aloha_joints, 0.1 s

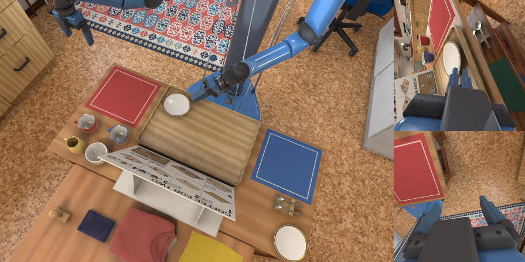R joints 49 29 83 0 -112 -49, 420 -601 178, 0 0 -100, 0 -100 0, 94. L joints -40 -14 94 19 -27 -113, 394 -90 38, 52 -63 -57, -37 44 -82, 10. Torso joints 704. Base. Camera 937 87 926, -41 -11 -91, -40 91 7
[-0.698, -0.238, 1.639, 0.329, -0.472, -1.964, 0.11, 0.848, 0.498, 1.455, 0.000, -1.953, -0.848, 1.00, 0.704, 0.000, 0.000, 0.000]

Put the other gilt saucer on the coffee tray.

[-0.691, -0.262, 1.683, 0.329, -0.492, -1.964, 0.16, 0.848, 0.498, 1.455, 0.000, -1.953, -0.848, 1.00, 0.704, 0.000, 0.000, 0.000]
